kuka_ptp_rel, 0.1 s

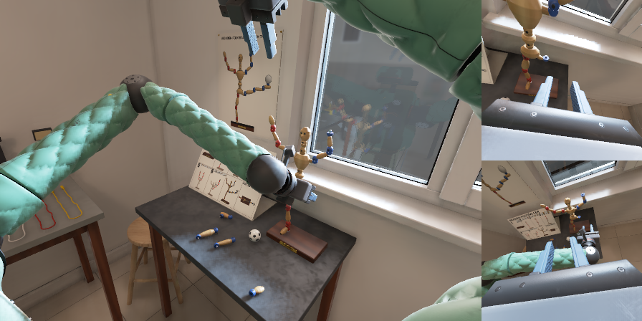R joints 128 37 -71 106 -82 97 -110, 624 -74 647, 61 19 -77, 12 -98 -15, 32. L joints 118 16 -106 111 55 -75 104, 775 -139 275, 82 -7 -56, -4 -100 7, 36. Torso joints 469. Camera 216 -413 630, 66 64 -39, 70 -72 2

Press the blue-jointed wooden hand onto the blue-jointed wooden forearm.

L: PTP_REL {A1 -0.80, A2 0.20, A3 0.30, A4 0.11, A5 3.38, A6 0.61, A7 -2.17}
